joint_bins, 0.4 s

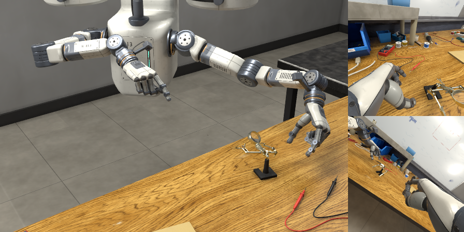R joints 95 20 -80 113 53 -58 57, 423 138 180, 24 30 -92, 62 68 39, 0, tips 33 78 94, 28 109 122, 5 41 64, -10 38 59, -22 37 55. L joints 36 66 10 42 80 -71 0, 464 589 80, 37 -49 -78, -80 -60 0, 43, tips 15 -7 124, 15 -87 125, 6 -44 74, -10 -40 66, -22 -39 59. Torso joints 410. Camera 1614 424 761, -87 -16 -46, -18 98 -2

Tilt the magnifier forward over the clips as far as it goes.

128 128 128 128 128 128 128 0 128 128 128 128 128 128 128 128 128 128 128 128 128 128 128 136 135 125 125 124 125 132 116 128 128 128 128 128 128 128 128 128 128 128 128 128 128 128 128
